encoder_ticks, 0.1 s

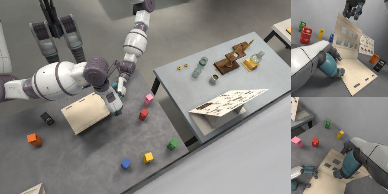R joints 61 17 -54 104 35 -103 52, 632 66 230, -26 -3 -97, 96 12 -26, 42, tips 21 15 153, 21 101 155, 9 54 93. L joints 16 53 -50 105 21 8 77, 496 101 22, 9 -87 -48, -97 3 -24, 37, tips 24 -32 153, 30 -88 155, 6 -90 154. Torso joints 550. Base. Camera 978 -81 1049, -34 35 -88, 49 86 15
2742,2238,1436,3231,2447,871,2645,42,21,15,153,21,101,155,9,54,93,2232,2645,1481,3244,2286,2140,2925,37,24,-32,153,30,-88,155,6,-90,154,550,0,0,2048

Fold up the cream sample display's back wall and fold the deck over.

2757,2279,1405,3330,2499,828,2722,41,21,16,153,22,100,155,9,54,93,2235,2645,1477,3243,2287,2133,2927,40,22,-28,153,30,-88,155,5,-89,154,550,0,0,2048
